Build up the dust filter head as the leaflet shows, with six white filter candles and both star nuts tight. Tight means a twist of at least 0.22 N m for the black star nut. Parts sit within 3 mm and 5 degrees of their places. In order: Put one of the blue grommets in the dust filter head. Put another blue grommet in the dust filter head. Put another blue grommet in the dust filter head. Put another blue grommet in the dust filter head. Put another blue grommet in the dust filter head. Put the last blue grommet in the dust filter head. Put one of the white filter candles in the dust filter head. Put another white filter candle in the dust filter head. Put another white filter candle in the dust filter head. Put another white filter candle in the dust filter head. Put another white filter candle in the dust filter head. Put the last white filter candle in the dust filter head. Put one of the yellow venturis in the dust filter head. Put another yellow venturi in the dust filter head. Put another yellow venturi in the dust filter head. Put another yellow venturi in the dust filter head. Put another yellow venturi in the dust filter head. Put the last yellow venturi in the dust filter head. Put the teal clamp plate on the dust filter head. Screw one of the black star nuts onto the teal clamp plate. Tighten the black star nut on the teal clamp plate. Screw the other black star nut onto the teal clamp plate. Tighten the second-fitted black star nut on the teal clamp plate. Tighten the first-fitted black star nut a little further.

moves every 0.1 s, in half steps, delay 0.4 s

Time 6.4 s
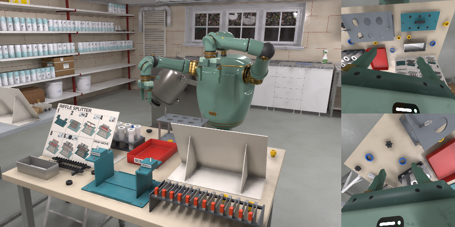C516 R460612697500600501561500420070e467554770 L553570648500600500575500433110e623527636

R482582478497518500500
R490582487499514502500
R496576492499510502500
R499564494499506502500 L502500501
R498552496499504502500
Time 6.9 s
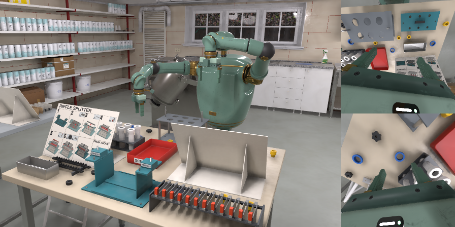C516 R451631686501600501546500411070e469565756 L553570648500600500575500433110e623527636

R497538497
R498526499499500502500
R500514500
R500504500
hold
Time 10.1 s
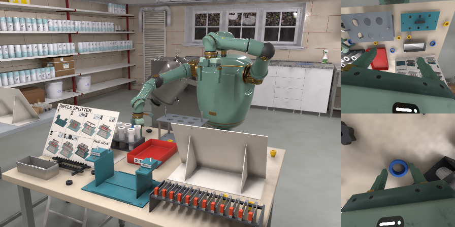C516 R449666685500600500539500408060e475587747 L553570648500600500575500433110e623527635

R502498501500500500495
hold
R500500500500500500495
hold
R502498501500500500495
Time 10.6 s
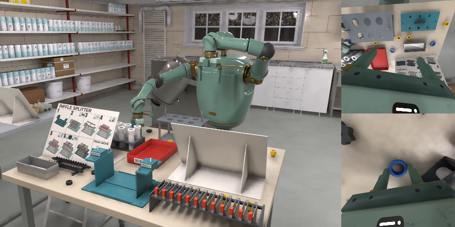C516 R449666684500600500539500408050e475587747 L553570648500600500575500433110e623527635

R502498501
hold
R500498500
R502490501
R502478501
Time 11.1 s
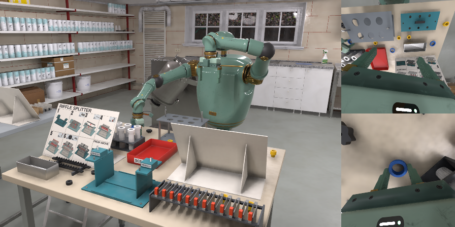C516 R449666684500600500539500408048e475587747 L553570648500600500575500433110e623527635

R502460501
R502444501
R503428500
R504414498
R504408498
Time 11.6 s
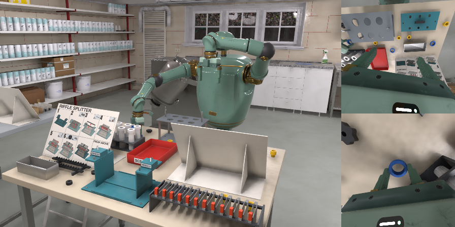C516 R449663685500600500539500408048e475585748 L553570648500600500575500433110e623527635

R507408501
R513410500
R523414498e497458510
R538420495e499464507
R553430489
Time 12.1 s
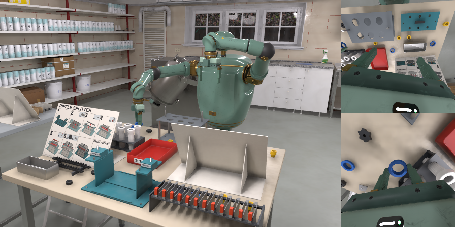C516 R450644684500600500539500408048e471573752 L553570648500600500575500433110e623527635

R570448485
R581468484
R584482484
R586492483
R592498483
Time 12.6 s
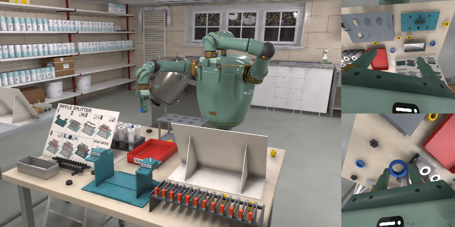C516 R458621683500600500539500408048e470561754 L553570648500600500575500433110e623527635

R592500483
R591502481
R588502482
R588502482
R586506483
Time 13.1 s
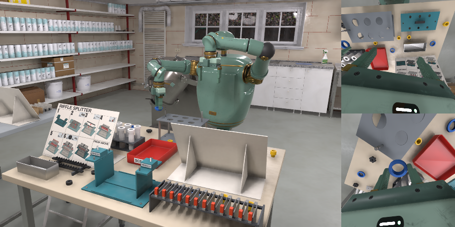C516 R482616678500600500539500408048e472559750 L553570648500600500575500433110e623527635

R574522486
R557540490
R535548495
R518546500
R507534501e500528497
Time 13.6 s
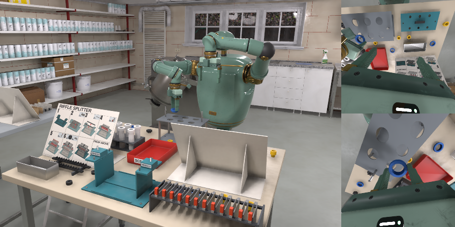C516 R508618672500600500539500408048e478559739 L553570648500600500575500433110e623527635

R502524501e498522499
Re500510500
hold
hold
hold
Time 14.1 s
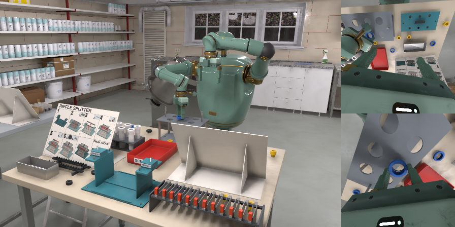C516 R515630671500600500539500408048e481567735 L553570648500600500575500433110e623527635

R500500500
R500500497
R498500496
R498502499
R498504499
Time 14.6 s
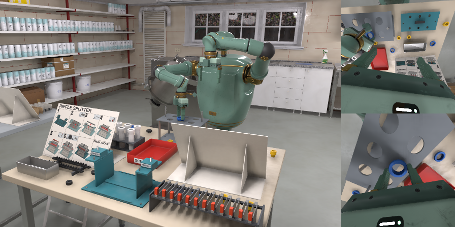C516 R515631671500600500539500408048e481568735 L553570648500600500575500433110e623527635

R500504500
R502506501
R502506501
R500506500
R500508500
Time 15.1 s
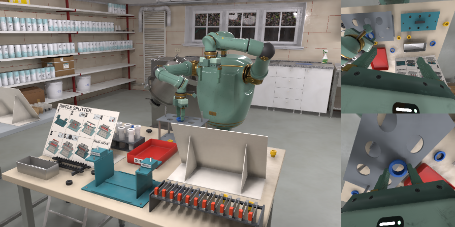C516 R515631671500600500539500408048e481569734 L553570648500600500575500433110e623527635

R498508499
hold
hold
hold
R498502499499500502500
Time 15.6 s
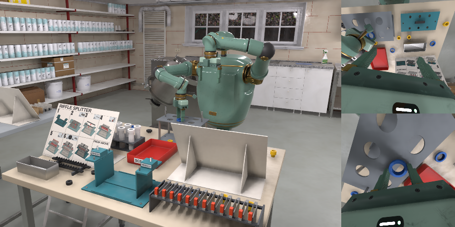C516 R515633671500600500539500408048e481570734 L553570648500600500575500433110e623527635

R500504500
hold
R500506500
hold
R500500500
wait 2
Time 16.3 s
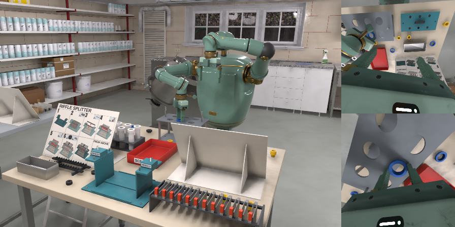C516 R515634671500600500539500408048e481570734 L553570648500600500575500433110e623527635

hold
hold
hold
R500500500500500500515
R500500500500500500514
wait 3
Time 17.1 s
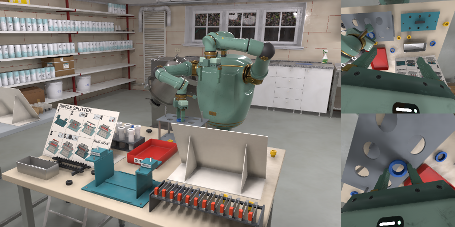C516 R515634671500600500539500408048e481570734 L553570648500600500575500433110e623527635

hold
R500488500
R500474500
R500458503
R499444504
R498430506
R492420509
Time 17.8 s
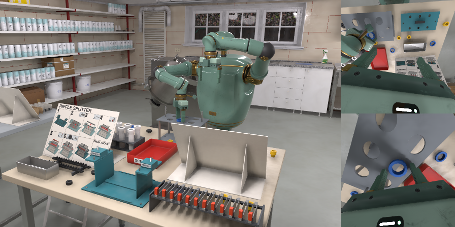C516 R515633671500600500539500408062e481569734 L553570648500600500575500433110e623527635

R477424522
R457440537500500500500
R441464547
R434484552
R431496552500502500500
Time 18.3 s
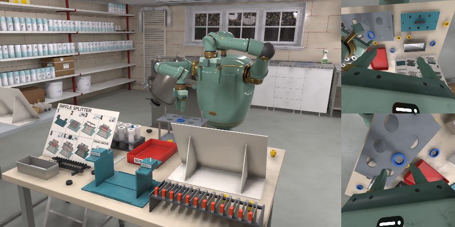C516 R514616672500600500539500408062e480559736 L553570648500600500575500433110e623527635

R430500554500502500508e471506567
R430500556503502500500e474508569
R429500558503502500500
R429502558502502501500
R429502555500502500500
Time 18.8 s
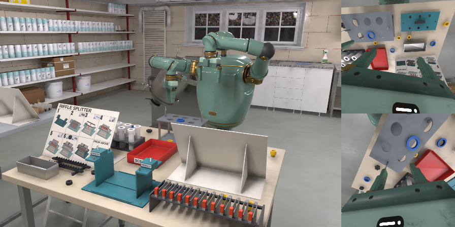C516 R498607684500600499539499408062e472553752 L553570648500600500575500433110e623527635

R429500555500502500500
R430498556502502501500
R430498556502502501500
R430498556
R431500555502502501500
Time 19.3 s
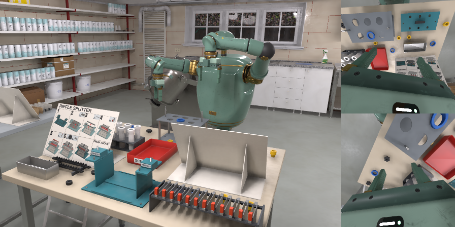C516 R478608700500600499537499407070e466554772 L553570648500600500575500433110e623527635

R431502555502504501500
R431506555
R434514555500502500500
R437528551
R441542547
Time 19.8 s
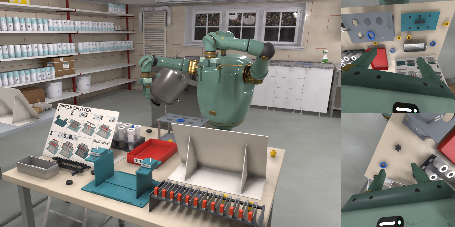C516 R458608715500600500536500407070e466555787 L553570648500600500575500433110e623527635

R448556540502502501500
R458566535
R471574525499502502500
R483582517499502502500
R491586511
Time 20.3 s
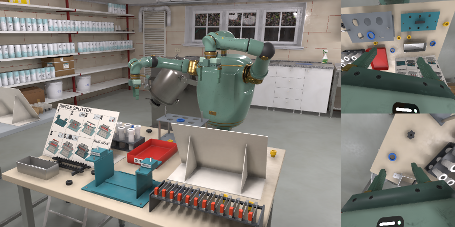C516 R440614729501600500534499406070e466558797 L553570648500600500575500433110e623527635

R496586505500502500500
R499584502
R500576500
R501562498
R503550497
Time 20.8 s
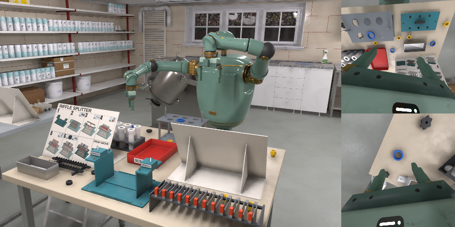C516 R432633736500600500532500405070e466566798 L553570648500600500575500433110e623527635

R501534498
R500520500
R502510501
hold
hold
